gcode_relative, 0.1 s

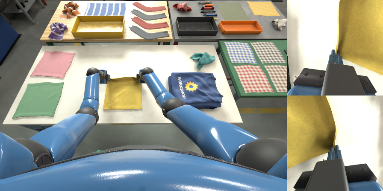R 686 23 841, 45 20 -87, 89 -4 46, 3. L 683 273 840, 46 -13 -88, -89 -3 -46, 3. Base. Head 0 62. Camera 96 0 1666, 47 0 -88, 0 -100 0

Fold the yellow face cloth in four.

T1 G91 G1 X-3.4 Y-0.2 Z11.4 A-0.4 B1.7 C0.0 S0.2
T2 G91 G1 X-3.2 Y0.3 Z11.5 A0.4 B2.2 C0.0 S0.0
